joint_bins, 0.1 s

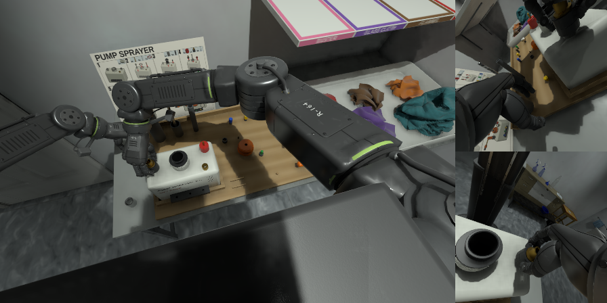R joints 79 -5 -97 66 120 -77 -90, 390 141 192, 0 0 -100, -91 42 0, 26, tips 13 20 104, 20 58 105, 5 59 105, -8 34 51, -18 33 46. L joints 72 52 -97 85 116 -46 -65, 513 209 131, 0 0 -100, -18 98 0, 49, tips 12 -8 104, 20 -69 105, 5 -70 105, -8 -34 55, -18 -33 50. Torso joints 850. Base. Head -15 61. Camera 117 -14 682, 46 -13 -88, -26 -97 0

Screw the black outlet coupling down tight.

131 139 124 148 120 156 166 37 128 129 127 128 128 128 128 128 128 128 128 127 128 128 128 128 128 128 128 128 128 128 155 128 128 128 128 128 128 128 128 128 128 128 128 128 128 128 128 128 128 128 128 128
